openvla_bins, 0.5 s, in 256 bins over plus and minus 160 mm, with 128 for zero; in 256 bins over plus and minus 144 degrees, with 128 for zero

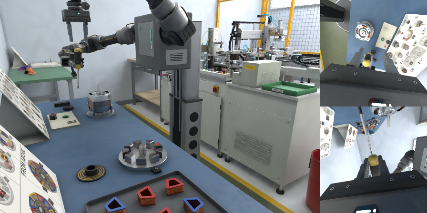R -416 -207 1154, 57 37 -74, 81 -10 57, 26. L -371 -309 1041, 0 95 30, -82 17 -55, 55. Base. Camera 390, -1 -95 -30

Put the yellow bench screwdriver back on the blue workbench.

116 154 206 133 109 155 1 169 192 83 128 128 128 128 128 128 128
